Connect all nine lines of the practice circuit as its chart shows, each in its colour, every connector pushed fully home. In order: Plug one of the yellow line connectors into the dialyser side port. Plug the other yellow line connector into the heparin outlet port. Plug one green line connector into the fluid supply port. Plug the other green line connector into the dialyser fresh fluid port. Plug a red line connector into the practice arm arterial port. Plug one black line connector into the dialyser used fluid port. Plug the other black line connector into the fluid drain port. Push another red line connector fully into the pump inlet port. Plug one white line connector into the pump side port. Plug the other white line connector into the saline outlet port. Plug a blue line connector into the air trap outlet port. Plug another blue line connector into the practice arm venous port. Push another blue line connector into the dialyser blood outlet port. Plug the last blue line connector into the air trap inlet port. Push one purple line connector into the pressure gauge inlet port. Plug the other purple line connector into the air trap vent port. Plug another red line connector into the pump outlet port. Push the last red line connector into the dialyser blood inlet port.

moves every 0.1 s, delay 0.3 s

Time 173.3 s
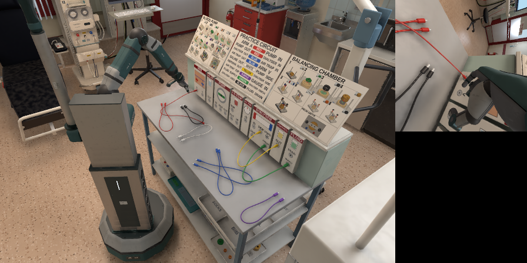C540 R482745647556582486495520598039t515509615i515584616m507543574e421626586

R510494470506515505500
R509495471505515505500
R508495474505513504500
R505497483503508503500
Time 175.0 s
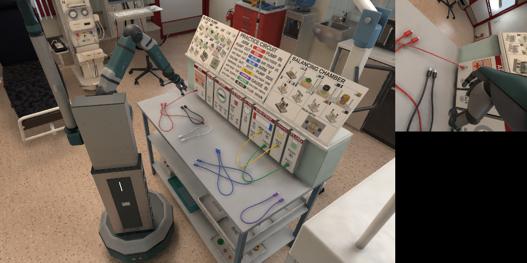C540 R470741640544589488511508599039t515509615i515584616m507543574e413620578

B487499578
B488499576
B489499572
B490499565
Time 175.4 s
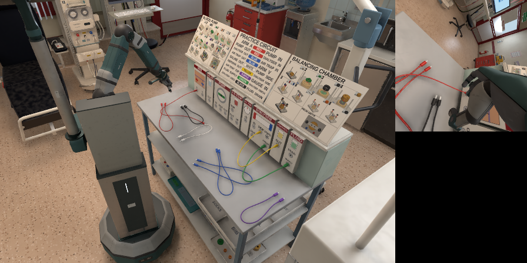C540 R443742652545589498489508599039t515509615i515584616m507543574e401620579

B490499557
B492500547
R501500500 B494500535
B497500522
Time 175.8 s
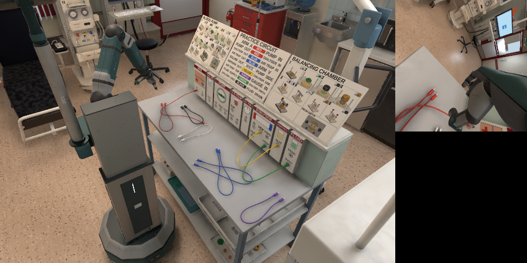C540 R416742657545589507468508595039t515509615i515584616m507543574e390620577

B498500510
R501500500 B492500498
B479500488
B463501479
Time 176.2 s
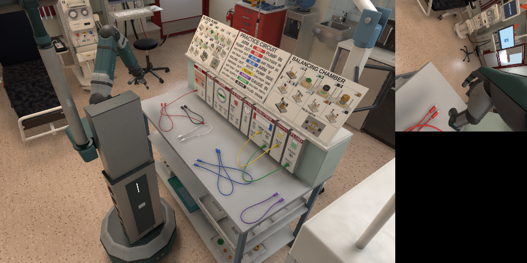C540 R404742658544589511460508591039t515509615i515584616m507543574e387620576

B452501473
B446501470
B445501470
R500500500 B450501472
